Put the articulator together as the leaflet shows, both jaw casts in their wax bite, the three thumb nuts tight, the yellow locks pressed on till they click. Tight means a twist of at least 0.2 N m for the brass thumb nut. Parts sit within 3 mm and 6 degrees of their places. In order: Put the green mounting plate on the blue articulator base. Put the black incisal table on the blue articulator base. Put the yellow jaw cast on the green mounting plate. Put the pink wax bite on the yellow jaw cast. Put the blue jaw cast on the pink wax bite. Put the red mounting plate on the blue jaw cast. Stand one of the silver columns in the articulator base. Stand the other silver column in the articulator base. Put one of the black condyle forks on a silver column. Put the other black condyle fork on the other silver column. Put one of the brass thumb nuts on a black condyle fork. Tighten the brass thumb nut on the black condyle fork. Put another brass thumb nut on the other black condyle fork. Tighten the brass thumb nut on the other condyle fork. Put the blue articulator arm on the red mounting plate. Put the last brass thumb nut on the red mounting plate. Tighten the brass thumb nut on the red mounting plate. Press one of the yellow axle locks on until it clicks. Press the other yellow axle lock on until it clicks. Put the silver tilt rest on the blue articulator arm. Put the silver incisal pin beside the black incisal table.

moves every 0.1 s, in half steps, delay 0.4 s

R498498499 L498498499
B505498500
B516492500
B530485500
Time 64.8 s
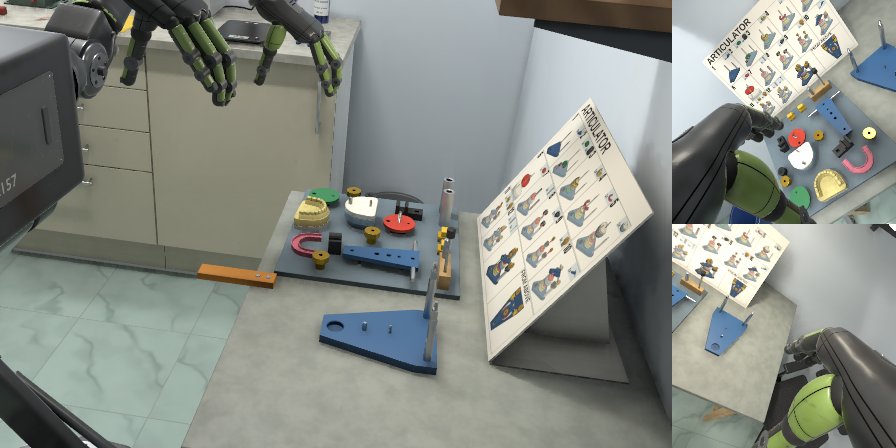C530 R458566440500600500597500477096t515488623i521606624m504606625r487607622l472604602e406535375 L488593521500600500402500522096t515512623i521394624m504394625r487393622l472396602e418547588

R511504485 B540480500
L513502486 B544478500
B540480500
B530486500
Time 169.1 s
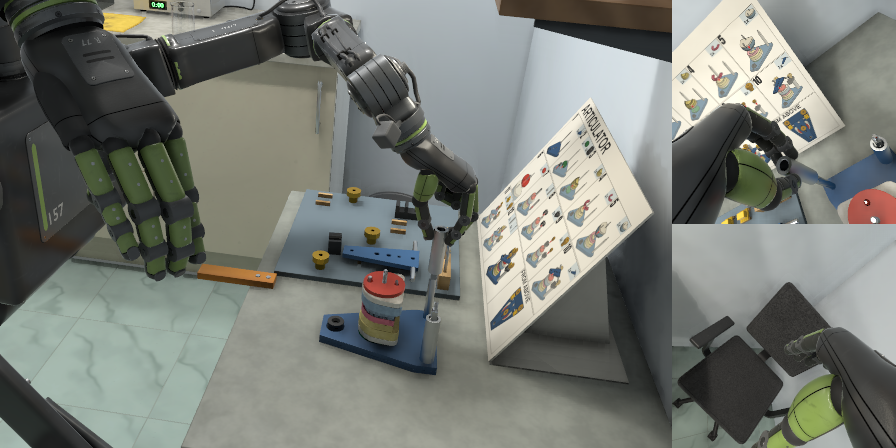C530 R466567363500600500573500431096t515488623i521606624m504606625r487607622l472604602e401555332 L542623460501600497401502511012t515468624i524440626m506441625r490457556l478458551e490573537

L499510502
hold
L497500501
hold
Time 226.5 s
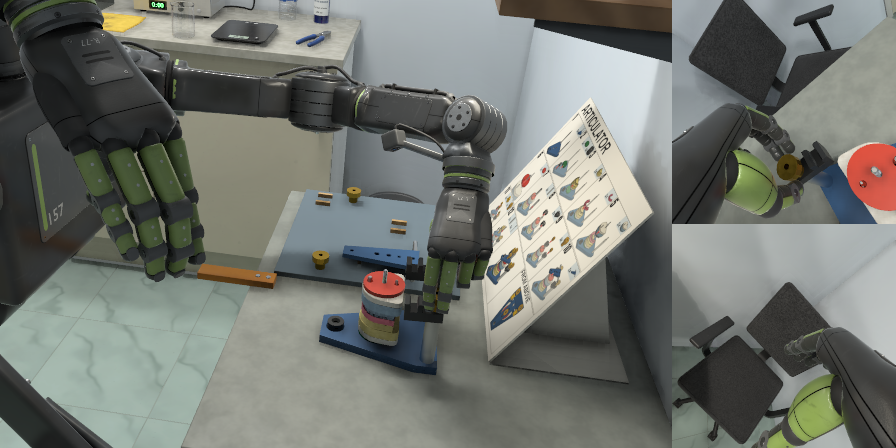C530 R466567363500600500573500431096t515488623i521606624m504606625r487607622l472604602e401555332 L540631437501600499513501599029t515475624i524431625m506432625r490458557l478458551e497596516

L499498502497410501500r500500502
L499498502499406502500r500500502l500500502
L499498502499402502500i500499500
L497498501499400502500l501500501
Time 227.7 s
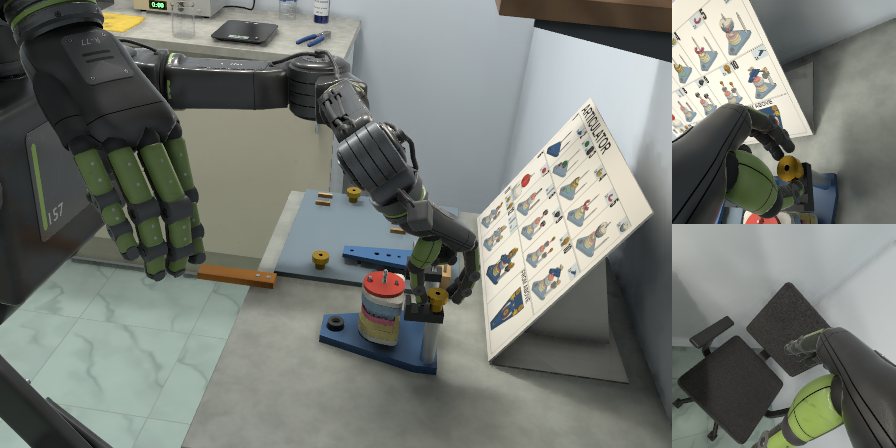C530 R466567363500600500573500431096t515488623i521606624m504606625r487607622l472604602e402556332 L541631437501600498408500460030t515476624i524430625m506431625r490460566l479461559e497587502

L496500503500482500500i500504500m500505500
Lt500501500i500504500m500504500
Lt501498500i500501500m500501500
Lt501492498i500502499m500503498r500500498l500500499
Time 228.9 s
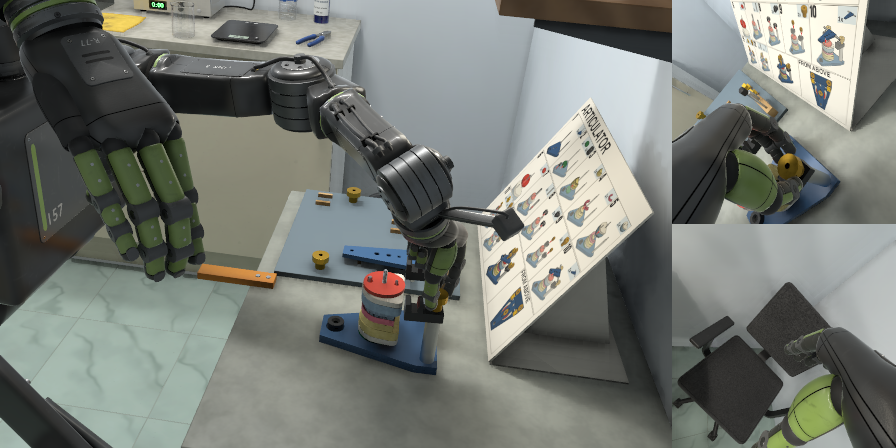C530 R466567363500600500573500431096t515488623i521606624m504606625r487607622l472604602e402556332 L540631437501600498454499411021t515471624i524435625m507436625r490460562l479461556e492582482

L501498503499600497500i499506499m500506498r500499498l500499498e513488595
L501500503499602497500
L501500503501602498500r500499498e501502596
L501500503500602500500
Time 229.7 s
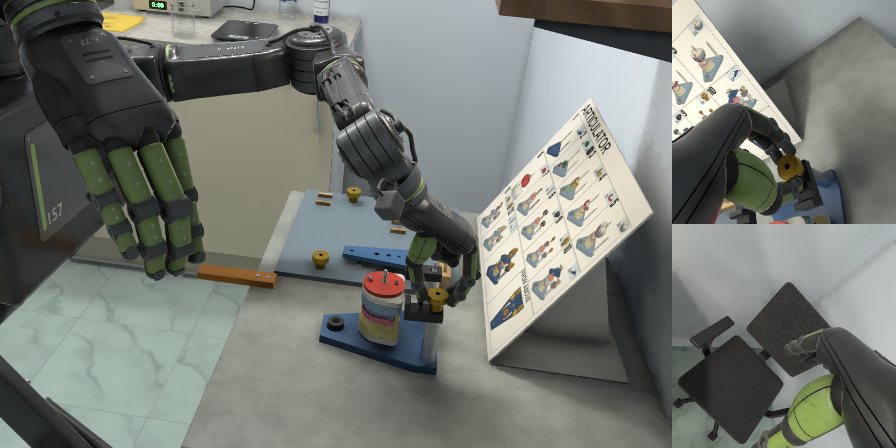C530 R466567363500600500573500431096t515488623i521606624m504606625r487607622l472604602e402556332 L540631437500600499400500510021t515472624i523435625m506437625r490458557l478459552e497579512

L499498502498582499500
L499500502498580499500
L499498502498580499500
Re498500499 L499498502499584497500e510550451
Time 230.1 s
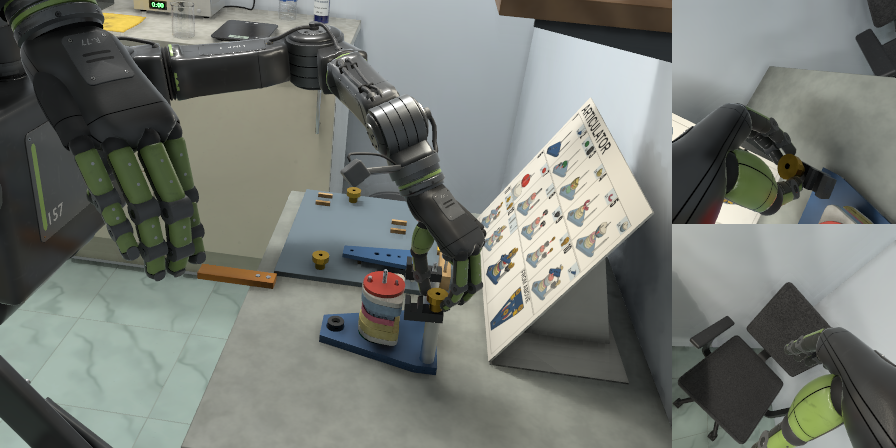C530 R466567363500600500573500431096t515488623i521606624m504606625r487607622l472604602e402556332 L540631437501600500431501572021t515472624i523435625m506437625r490458556l478458551e495582525

L497498501499586497500
L497498501498574499500t498487497r499499499
L497498501500554500500t499490497i500505498m500504498
L497498501501532498500t500497499i500502499m500502499r501500500
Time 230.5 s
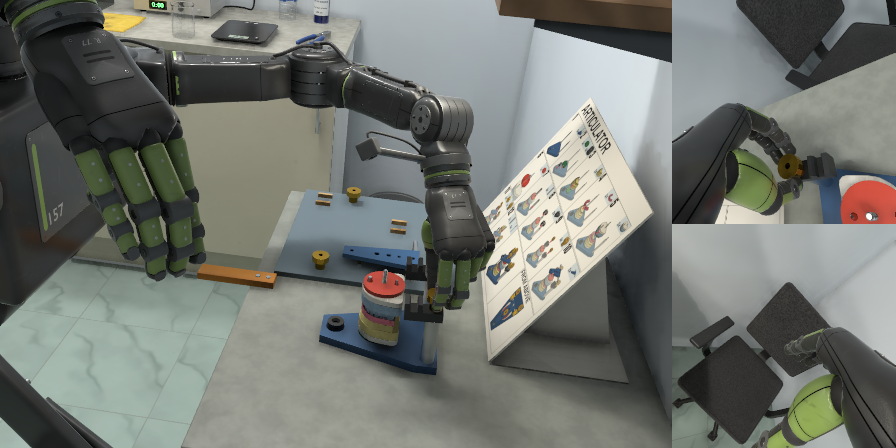C530 R466567363500600500573500431096t515488623i521606624m504606625r487607622l472604602e402556332 L540631437501600499485501599021t516471624i523435625m506437625r490458556l478458551e496589524

L497498501501516498500t501501500i500499500m500499500r501501501
L496498503500502500500t501503500i499496500m500497500
L498498504500492500500m500496500
L498498504500476500500t500501500i500497500
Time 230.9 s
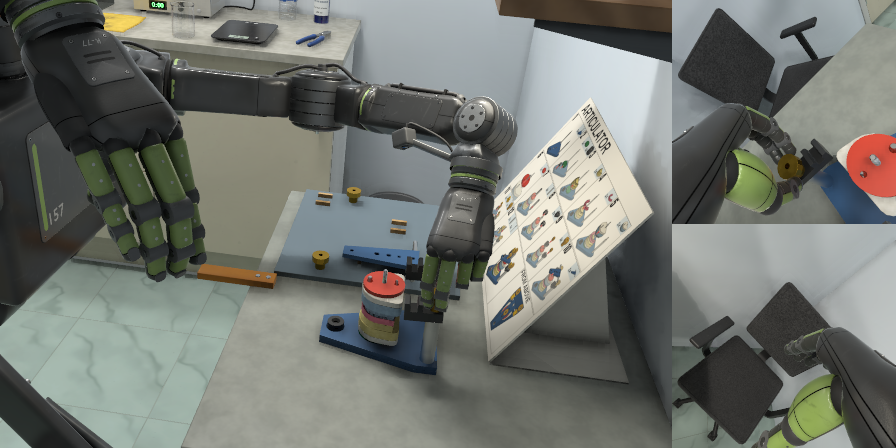C530 R466567363500600500573500431096t515488623i521606624m504606625r487607622l472604602e402556332 L540631437501600498533502594021t515472624i524435625m506437625r490457556l478458551e498594510

L499498502500458500500m500497500r500500501l500501501
L498500504500436500500r500501504
L500500504499418502500t499500500r499501503l501502505e492490569
L498498504499414502500r500503504l500500504
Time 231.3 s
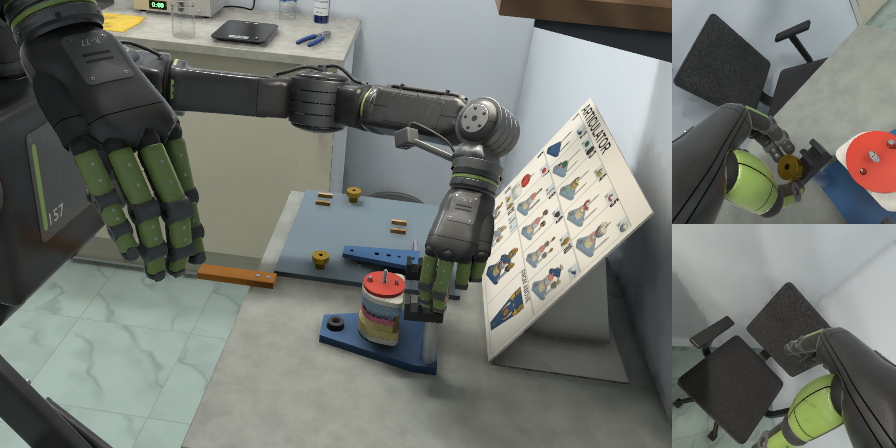C530 R466567363500600500573500431096t515488623i521606624m504606625r487607622l472604602e402556332 L540631437501600498532501595028t516475624i523431625m506433625r491458557l478458551e498594509

L497496501497416501500m501500500r500501505l500501503
L497498501497416501500r500500504l500500502
L499496502499418502500r499499503
L499498502499416502500l501500502
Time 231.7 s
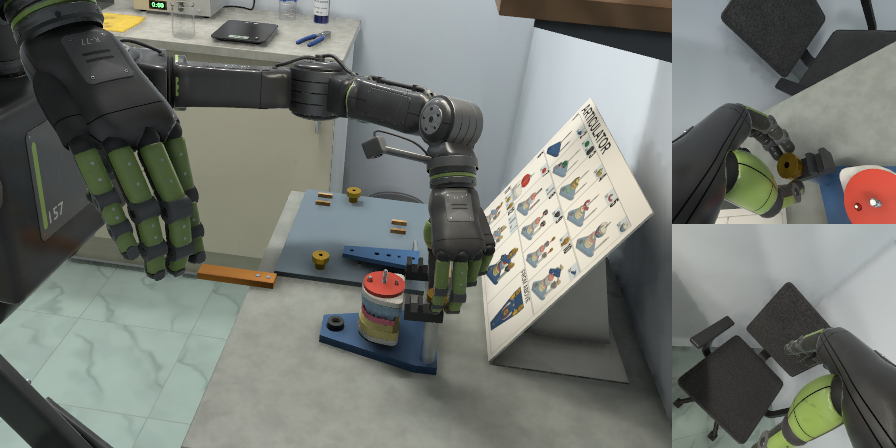C530 R466566363500600500573500431096t515488623i521606624m504606625r487607622l472604602e402555332 L541631437501600499481501598030t515475624i523431625m506431625r490459560l478460554e497594522

L500498500499410502500r500500502
L499498502499404502500l500500502
L497496501499400502500t501500500
L496496498499400502500l500501501e503486418
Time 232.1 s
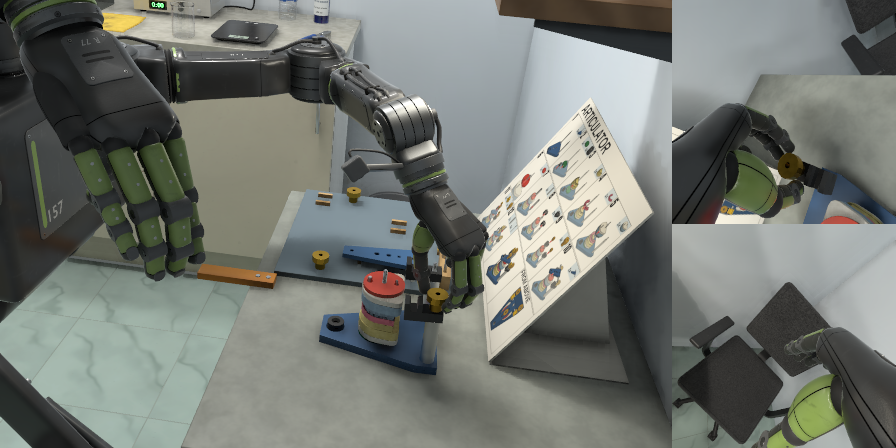C530 R466567363500600500573500431096t515488623i521606624m504606625r487607622l472604602e401555332 L540631437501600499427501568030t515475624i523431625m507431625r490460565l478460557e496588526

L494496495500400500500t508501501
L496498498502400501500t503500500
L496498500501400503500e487500401
L495500502500404504500t499500500e478480401
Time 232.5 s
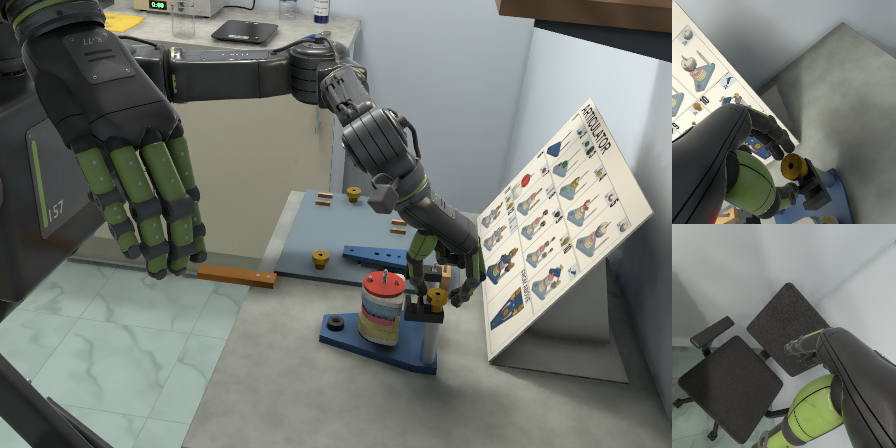C530 R466567363500600500573500431096t515488623i521606624m504606625r487607622l472604602e402555332 L541631437500600498400500502030t511475624i523431625m507431625r490460566l478460559e497585516

L496496503499424502500t499500500
L496494503500446500500t499496500i500504500m500505500
L496500505499468502500
L496500503499486502500t500496500i500504500m500505500
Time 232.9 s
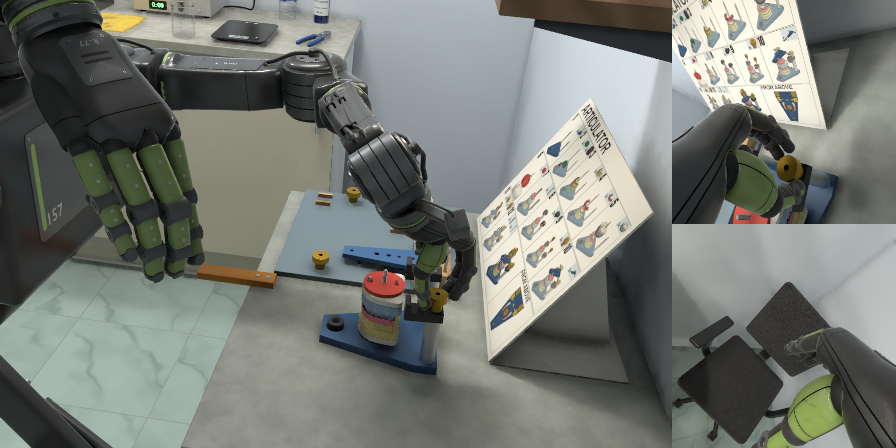C530 R466567362500600500573500431096t515488623i521606624m504606625r487607622l472604602e402555332 L540632436500600498425499433030t516476624i523431625m507431625r490460566l478461559e496584496

Lt500501500i500504500m499500500
Lt500496499i500501500m500502499r500500499
L499498502500500500500t501491498i500502499m500504498r500500497l501499498
Lt501489498i499502499
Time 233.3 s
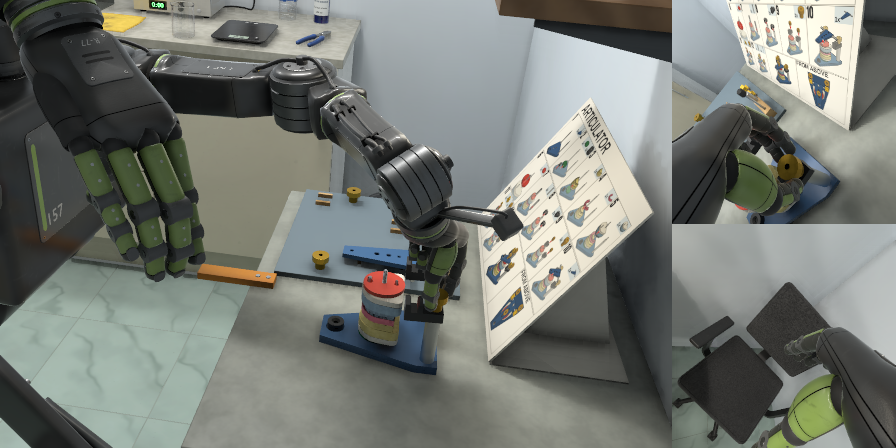C530 R466567363500600500573500431096t515488623i521606624m504606625r487607622l472604602e402555332 L540631437500600498454498411024t515473624i524434625m507435625r490460566l478461559e493583483

Lt501491498i499503499m500504499r500500497l501500497
L498498504500502500500t501490498i499504499m499506499r500500497l500500498
L498498504500516500500i500505499m499506498r500500497l500500498
L500498504500534500500r500500497l500500498e509488533
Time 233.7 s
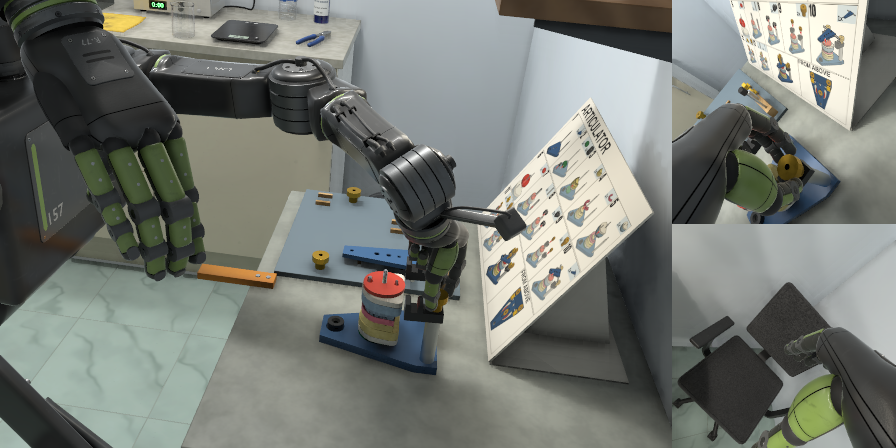C530 R466567363500600500573500431096t515488623i521606624m504606625r487607622l472604602e402555332 L540631437500600498455498411022t515472624i524435625m507435625r490460564l479461558e492583482

L500498504499564497500t501489497r500500497l501499498
L501498503499588497500t500488497l500499498
L500498504501598498500t500487496i499505499m500506498r500499498l500499498e514488593
L501498503501600498500t500486496r500499498l500499498
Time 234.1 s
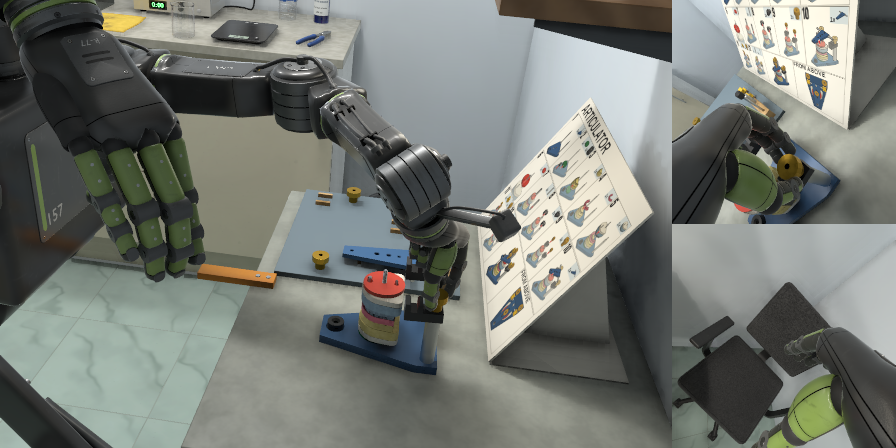C530 R466567363500600500573500431096t515488623i521606624m504606625r487607622l472604602e402555332 L540631437500600498447499415021t515472624i524435625m506436625r490460561l479460555e493583484

L501498503501602498500i499506498
L501498503498602499500r499499499l500499499e499508590
L501500503498602499500
L501498503499600497500
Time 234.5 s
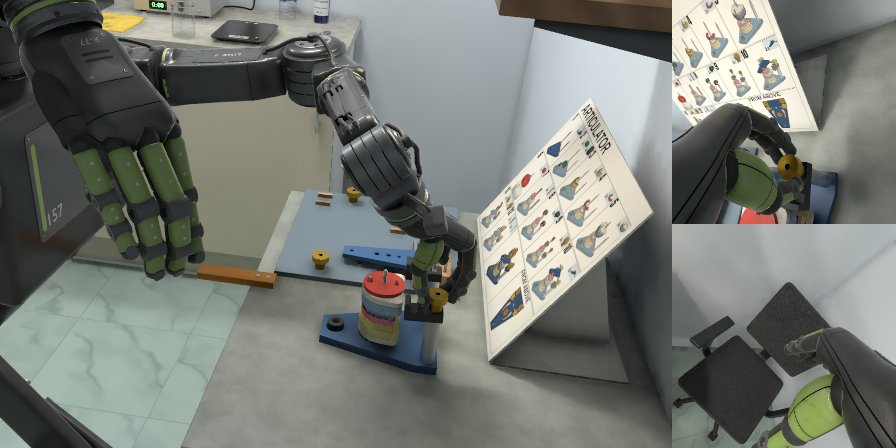C530 R466567363500600500573500431096t515488623i521606624m504606625r487607622l472604602e402555332 L540631437500600499406500466021t516472624i524435625m506436625r490460558l479459553e496579501

L501498503499592497500r500499499e493510548
L501498503499586497500
L501498503498582499500
L501498503498582499500
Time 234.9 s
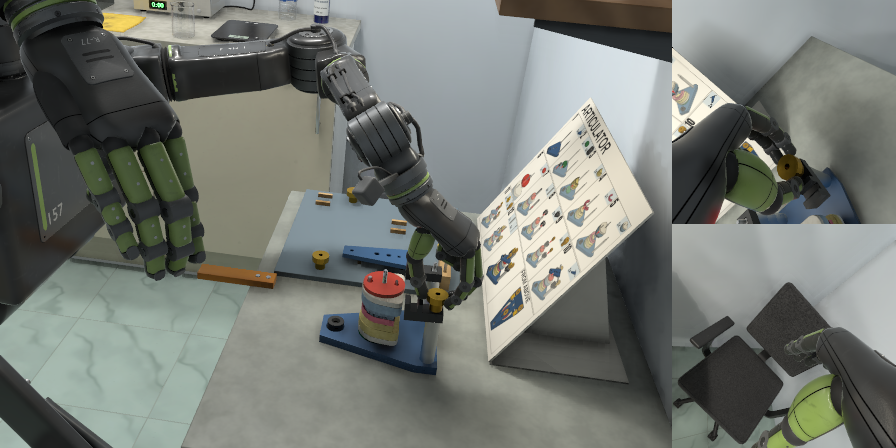C530 R466567363500600500573500431096t515488623i521606624m504606625r487607622l472604602e402555332 L540631437500600499409500541021t516471624i524435625m506436625r490459557l478458551e496581520

L499498502498582499500
Re498500499 L499496502498586499500e509550453
L499498502498590499500
L497498501498576499500
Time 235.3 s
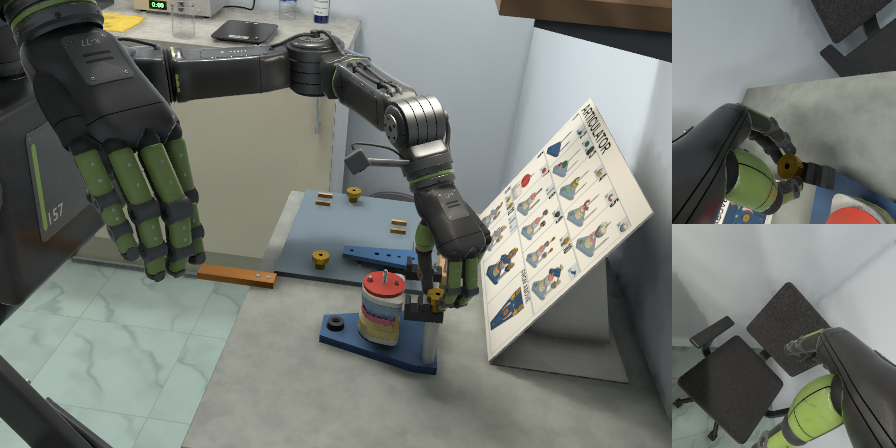C530 R466567363500600500573500431096t515488623i521606624m504606625r487607622l472604602e402556332 L540631437500600499452501588021t516471624i524435625m506436625r490458556l478458551e496585526

L497496501498556499500t499489497i499506499r500499500
L497496501498536499500t499495499i500502499m500502499
L497496501500518500500t500501500i500499500m500499500r500501500
Lt500503500i500497500m500497500r500501500
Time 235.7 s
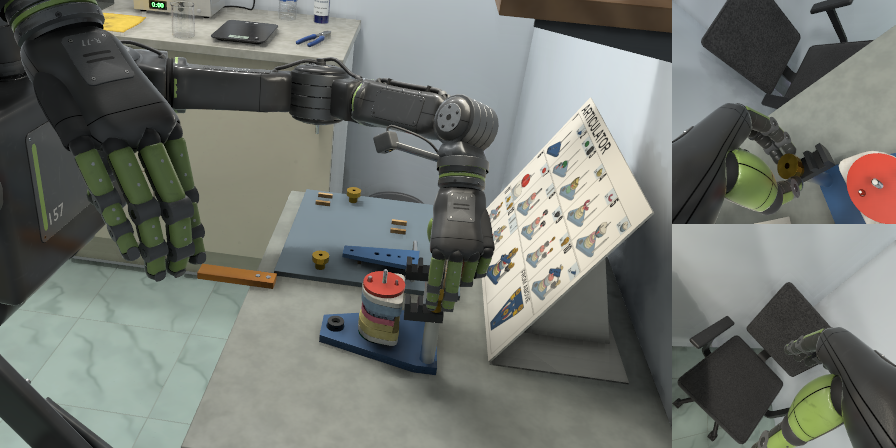C530 R466567363500600500573500431096t515488623i521606624m504606625r487607622l472604602e401556332 L540631437501600499515501599021t516471624i524435625m506436625r490458556l478458551e497594517

L497498501500496500500t500503500i500497500m500497500
L499498502500478500500
L498498504500462500500i500499500
L498500504499440502500i500501500
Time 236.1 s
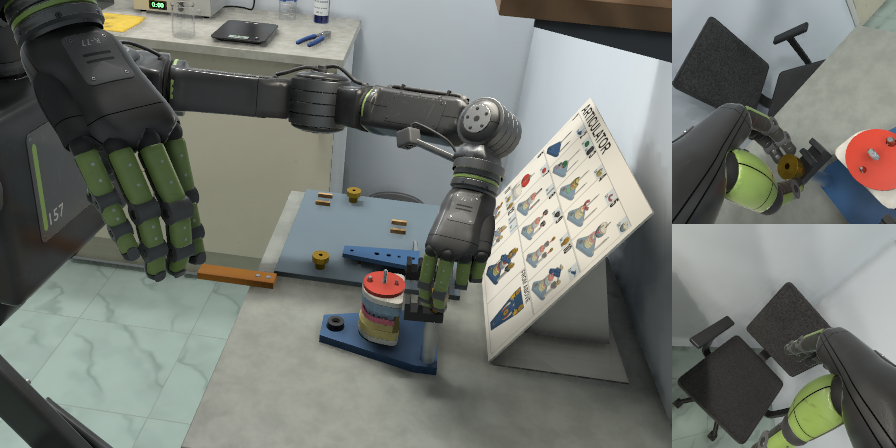C530 R466567363500600500573500431096t515488623i521606624m504606625r487607622l472604602e401556332 L540631437501600498537502593024t516473624i524434625m506435625r490458556l478458551e498594508

L500500504499420502500i500500501m500498500r500500503l501502502
L498498504499414502500i500500501e494476559
L496496503499416502500t499500500i500499500r500501503l501502503
L499498502499418502500m501500500l500501505
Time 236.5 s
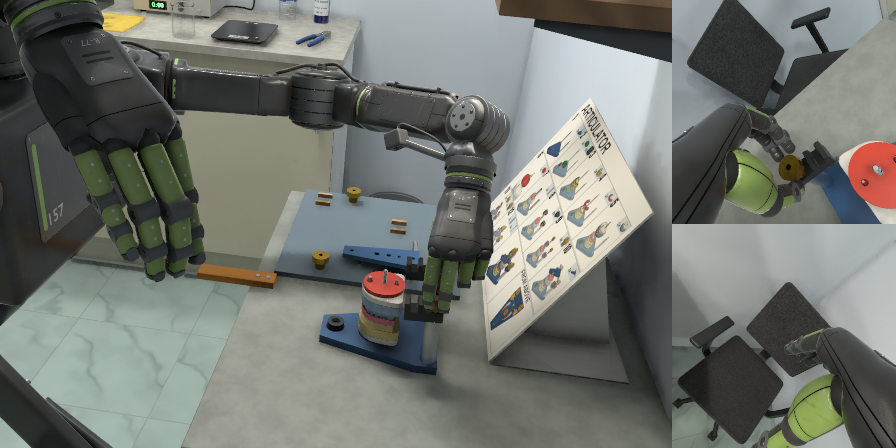C530 R466567363500600500573500431096t515488623i521606624m504606625r487607622l472604602e401555332 L540631436501600498516501599028t516475624i524431625m506433625r490458556l478458551e498595513

L499498502499418502500r500500502e500482500
L497498501499416502500r500500502l500500503
L497498501499410502500r500500502l500500502
L499496502499404502500r500500502
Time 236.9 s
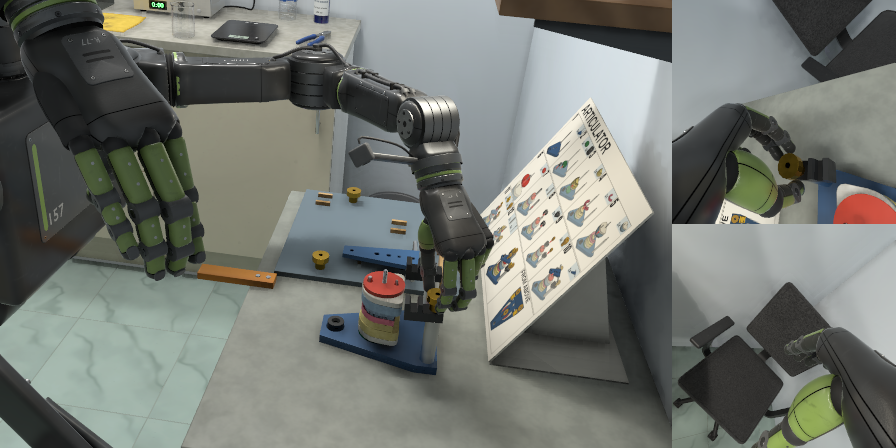C530 R466567363500600500573500431096t515488623i521606624m504606625r487607622l472604602e401556332 L540631437501600499454501589029t515475624i524431626m506431626r490459560l479461554e496591526

L497498501499402502500r500500502l500500501
L499498502500402500500r500500502
L499498502502400501500r500500502
L497498501501400503500e496492401
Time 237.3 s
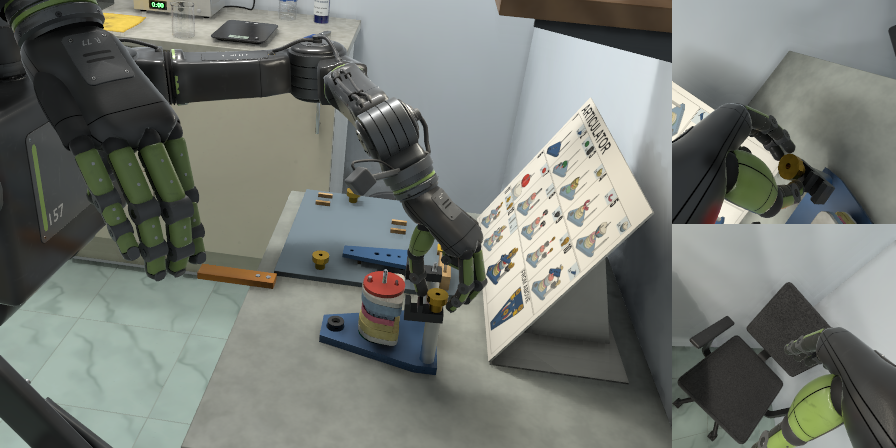C530 R466567363500600500573500431096t515488623i521606624m504606625r487607622l472604602e402556332 L540631437500600498409501542030t515475624i524431625m507431625r490459562l478461558e496587524

L496498500500400504500r500501501
L496498503501402503500e481486400
L494500504501420503500r500500501e478476415
L496494503499442502500t500497500i500503500m500504500l501500501
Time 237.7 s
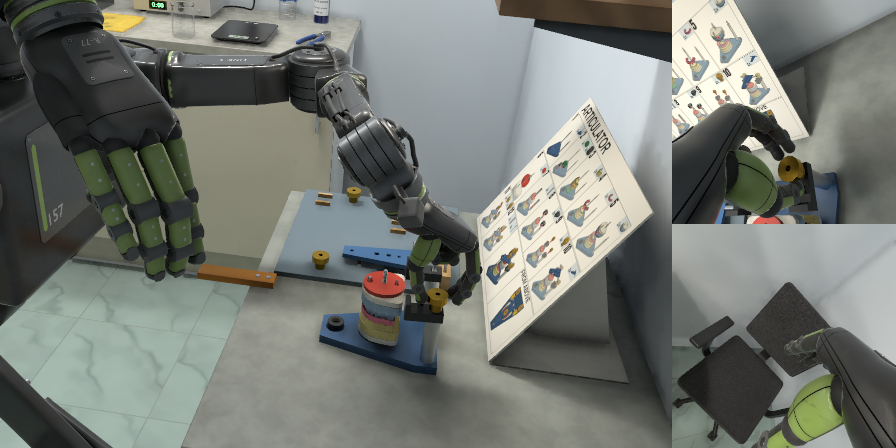C530 R466567363500600500573500431096t515488623i521606624m504606625r487607622l472604602e402556332 L541631437501600498405500469030t515476624i524431625m507431625r490459565l478461559e497585507

L496496503499464502500t500495500i500505500m500505500
L496500503502482501500i500505500m500506500
L498500504500492500500t500499500i499500500m500501500
Lt501493498i499502499m500503498r500500499l500500499
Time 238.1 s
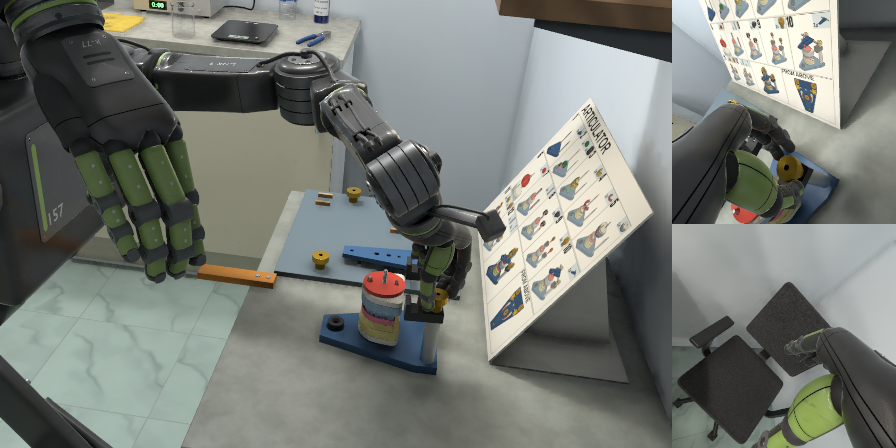C530 R466567362500600500573500431096t515488623i521606624m504606625r487607622l472604602e402555332 L541631436500600498443499418030t515475624i524431625m507431625r490460566l478461559e494581488

Lt502488496i499504498m499505497r500500497l500500497
Lt502486496i499506498m499506497
L498498504500502500500r500500497l501500497
L498498504500514500500m500506498r500500497
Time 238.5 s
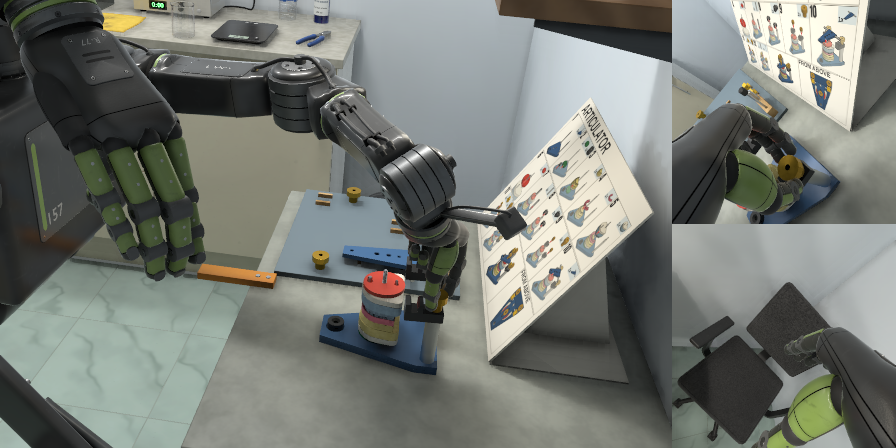C530 R466567363500600500573500431096t515488623i521606624m504606625r487607622l472604602e402555332 L540631437500600498455498411024t514474625i524434625m507435626r490460566l479461560e492582482

L498498504500530500500t501489497i500505499m500505498l501499498
L500498504501558498500m500504499r500500497l500500498e514480551
L500498504501584498500t500488497m500505499l500500498
L500498504498596499500t500487497i499505499r499500497l500500498
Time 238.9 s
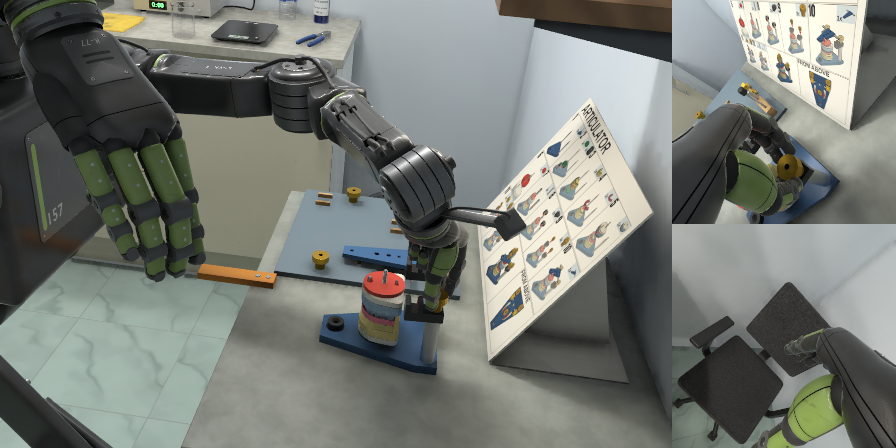C530 R466567363500600500573500431096t515488623i521606624m504606625r487607622l472604602e402555332 L540631436500600498453498412022t515472624i523435625m506436625r490460563l479461556e492582482

L501498503498600499500m500505498l500499498
L501498503499602497500r500499498e505498593
L501498503499602497500l500499499
L501498503501602498500
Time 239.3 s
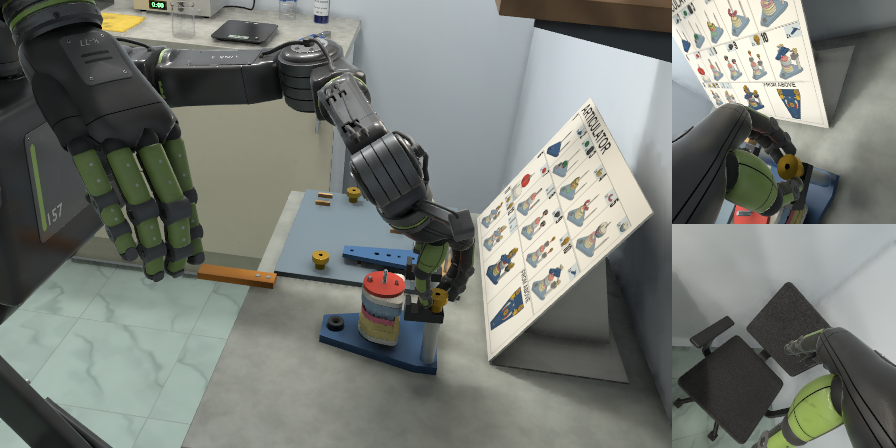C530 R466567363500600500573500431096t515488623i521606624m504606625r487607622l472604602e402555332 L540631437500600499416499445021t516472624i524435625m506436625r491460560l479461554e495579494

L501500503499600497500r499499499l500499499
L501500503498594499500e493514552
L501498503498586499500
L501498503498582499500t498487496i499506498r500498499
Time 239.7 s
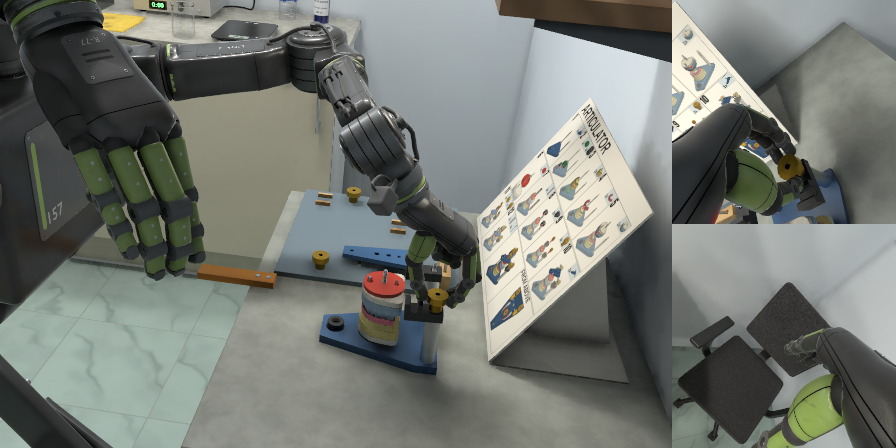C530 R466567363500600500573500431096t515488623i521606624m504606625r487607622l472604602e402555332 L540631437500600499402500519021t516472624i523435625m506436625r490459557l479459552e497579515

L501498503498582499500
L500498500496582498500
L500498500497588496500e509546458
L499498502499592497500
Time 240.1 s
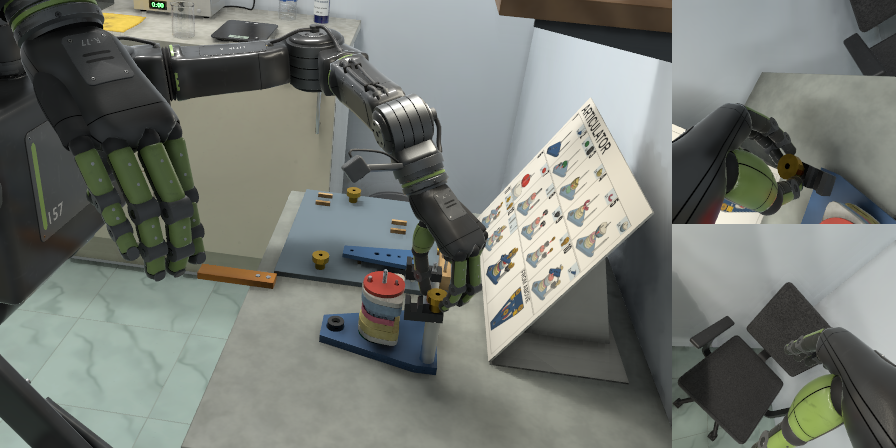C530 R466567363500600500573500431096t515488623i521606624m504606625r487607622l472604602e401555332 L540631437500600499437500577021t516471624i524435625m506436625r490458557l478458551e496583526

L497498501498580499500
L498498499497562501500t499490497
L497496501499540502500t500495499i500503499m500502499
L497496501500520500500t500501500i500499500m500499500
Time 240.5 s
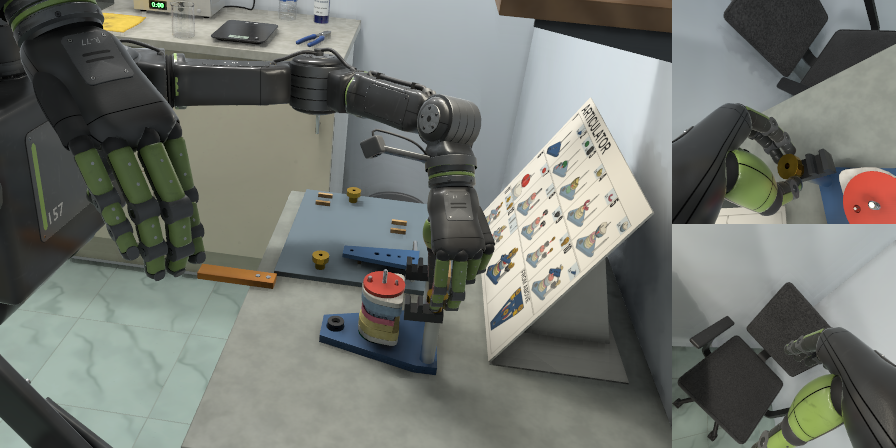C530 R466567363500600500573500431096t515488623i521606624m504606625r487607622l472604602e401556332 L540632437501600499496501600021t515471624i523435625m506436625r490457556l478458551e497592522

L497496501500506500500t500502500i500497500m500497500
L497496501500496500500
L497498501500480500500
L498500504500464500500
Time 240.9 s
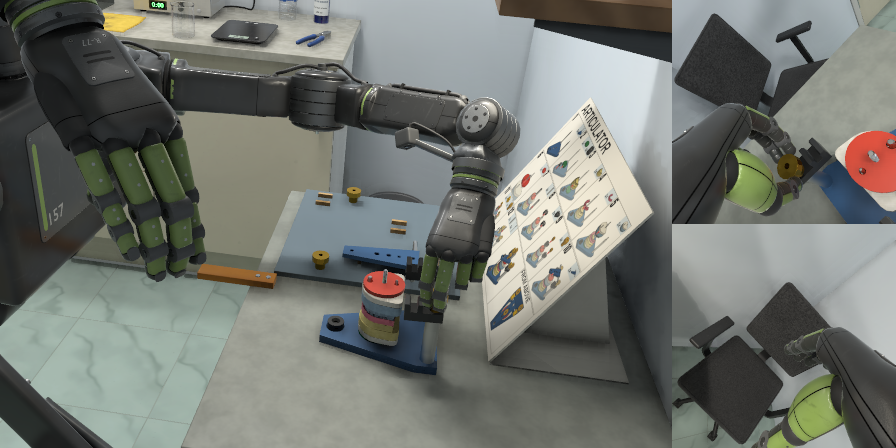C530 R466567363500600500573500431096t515488623i521606624m504606625r487607622l472604602e402556332 L540632437500600498536502593022t515472624i524434625m506435625r490457556l478458551e498594509

L498498504499442502500
L498498504499422502500
L498498504499416502500
L499498502499416502500t500501500m500499500r500501502l500501501
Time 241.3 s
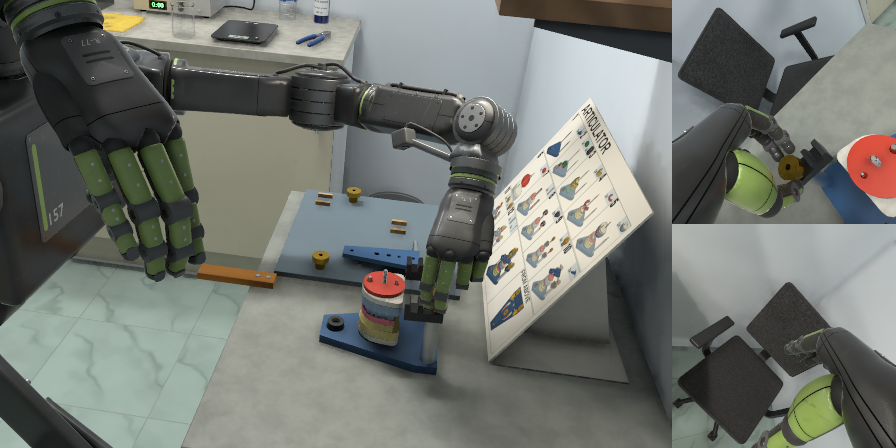C530 R466567363500600500573500431096t515488623i521606624m504606625r487607622l472604602e401556332 L540631437501600498527502596027t515474624i524432625m506433625r490457556l478458551e498594510

L499498502499416502500m500498500r500500503l501502503
L497498501499416502500r500501504l501502505
L497498501499418502500i500499500l500501504
L497498501499412502500r500503504
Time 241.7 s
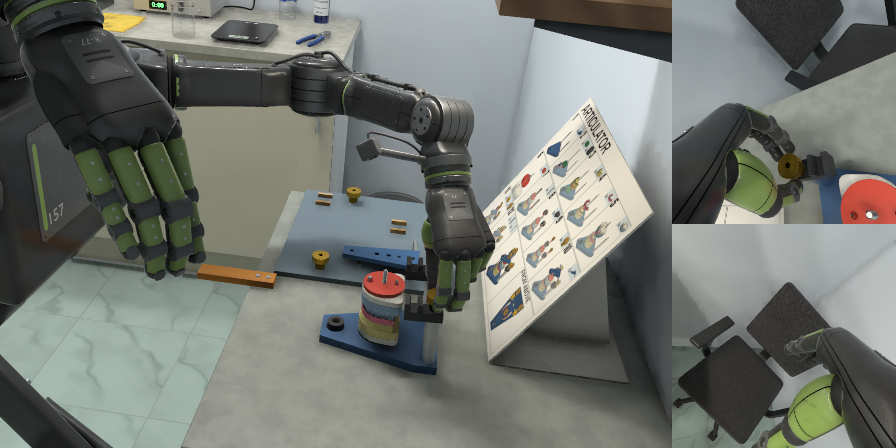C530 R466567363500600500573500431096t515488623i521606624m504606625r487607622l472604602e401556332 L540631437501600499471502596027t515474624i524432625m506432625r490457556l478458551e496593524

L499496502499404502500r500502504l500500502
L500498500499402502500t501501500r500501505
L500498500501402503500t501501500r500500502l501500502
L497498501501400503500r500500501e501488408
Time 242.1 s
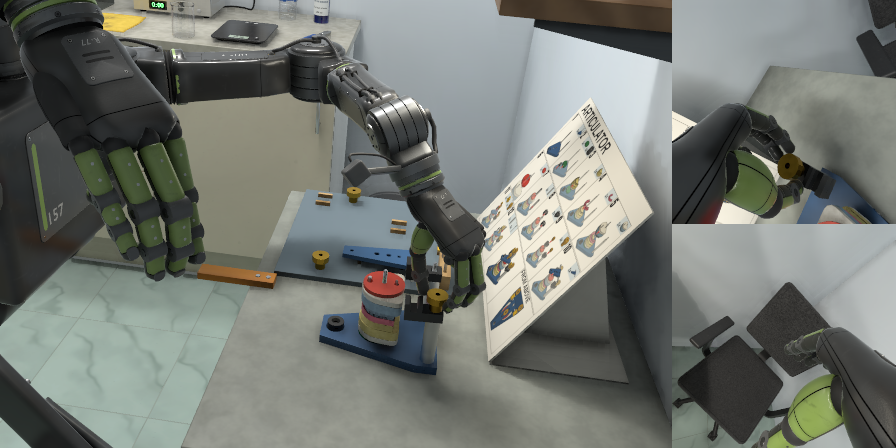C530 R466567363500600500573500431096t515488623i521606624m504606625r487607622l472604602e401556332 L540632437500600498420501560029t515475624i524431625m506431625r490458561l478461556e496587526

L496498503502400501500l500500502
L496496503501400503500r500500501l500500501
L495498502500402504500e482484398
L495500502501418503500
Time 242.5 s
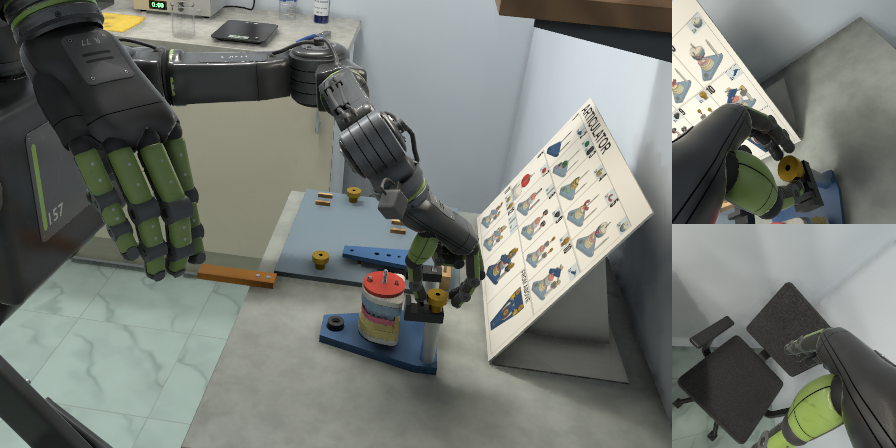C530 R466567363500600500573500431096t515488623i521606624m504606625r487607622l472604602e402556332 L540631437500600498401499490030t515476624i524431625m506431625r490460565l479461558e497584513

L496496503502438501500i500501500m501502500e480494431
L496500503501462503500t500497500i500503500m501504500
L498496504500482500500i500503500m500504500
L496498503500492500500t500497500i500503500m500505500
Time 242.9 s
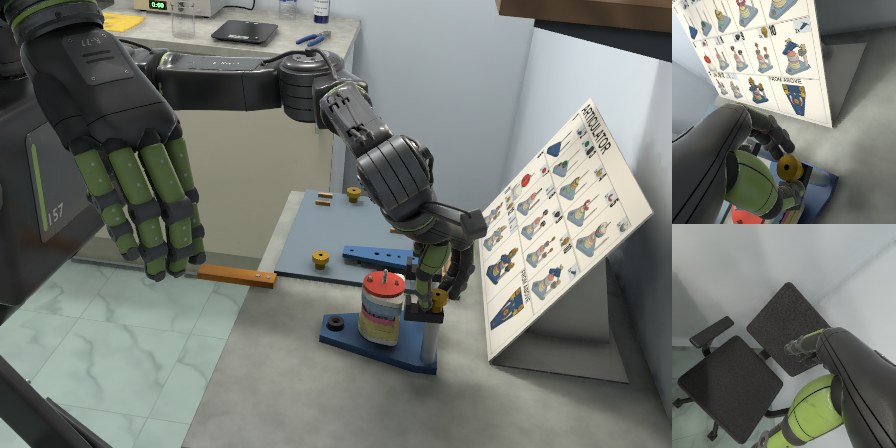C530 R466567363500600500573500431096t515488623i521606624m504606625r487607622l472604602e402555332 L541631436500600498433498425031t515476624i524431625m506431625r490460566l478461559e495582492

Lt500497500i500504500
Lt500502500m499500500
Lt500499500i500499500m500502499
Lt500493498i499501499m500504498r500499498l501500499
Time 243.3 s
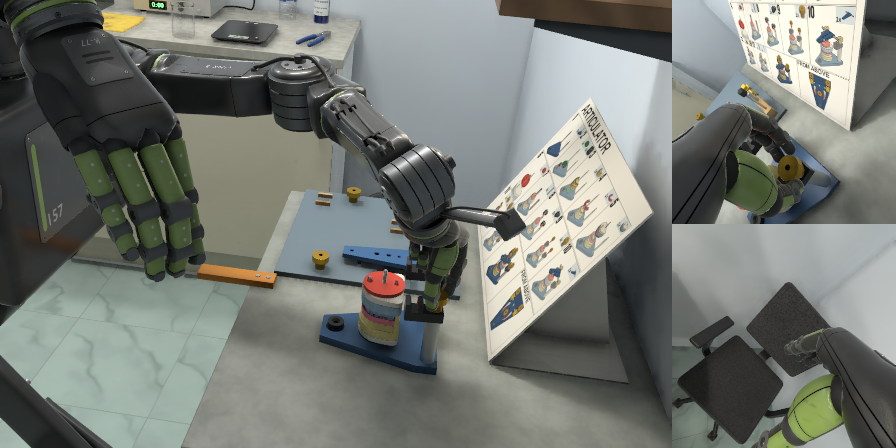C530 R466567363500600500573500431096t515488623i521606624m504606625r487607622l472604602e402555332 L540631437500600498454499411025t515474624i524434625m506434625r490460566l478461559e492582482

L498500504497512501500t500493499m500504499r500500497l501500497
L498500504498528499500r500500497
L501498503500554500500t500494499i500503500m500505499r500500497l501500497
L501498503501582498500t500493498i500504499m500505498r500500497
L500500504499598497500r500500497l500500498e517486596
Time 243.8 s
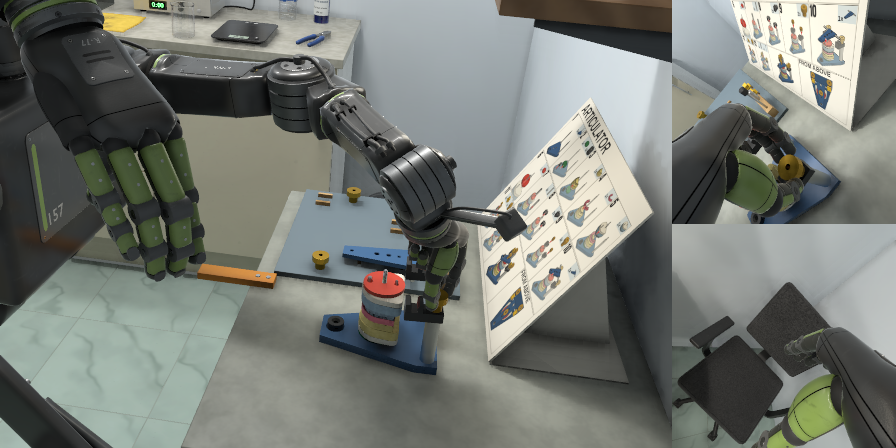C530 R466567363500600500573500431096t515488623i521606624m504606625r487607622l472604602e402555332 L540631437500600498454499411023t515472624i523434625m506435625r490460565l479461559e492582482

L500500504498600499500t500490498i500504499m500506498r500500497l500500498
L499500502498600499500t499488497i500504499l500500498
L499500502499600497500t499487497i499505499m500506498r500499497l500499498e500508589
L501500503499600497500
